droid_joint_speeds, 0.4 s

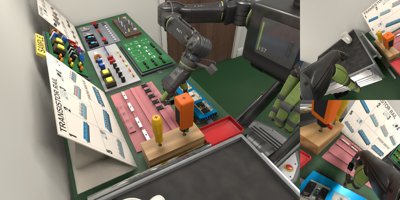R joints 94 33 -92 115 56 -87 88, 487 -81 855, 0 0 -100, 100 -9 0, 25, tips 17 19 107, 16 73 107, 6 45 64, -10 42 57, -22 41 52. L joints 102 50 -46 98 76 -115 38, 458 289 1124, 0 0 -100, -100 0 0, 96, tips 15 12 123, 21 -106 124, 4 -106 125, -13 -107 122, -28 -104 102. Torso joints 275. Base. Camera 814 425 1431, -30 -67 -68, -87 49 -10

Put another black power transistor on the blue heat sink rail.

[0.07, 0.02, -0.01, 0.63, 0.07, -0.30, 0.48, 0.90, 0.000, 0.000, 0.000, 0.000, 0.000, 0.000, 0.000, 0.000, 0.000, 0.000, 0.000, 0.000, 0.000, 0.000, 0.000, 0.03, -0.02, 0.00, -0.04, 0.00, -0.01, -0.01, 0.00, 0.000, 0.000, 0.000, 0.000, 0.000, 0.000, 0.000, 0.000, 0.000, 0.000, 0.000, 0.000, 0.000, 0.000, 0.000, -0.010, 0.000, 0.000, 0.000]
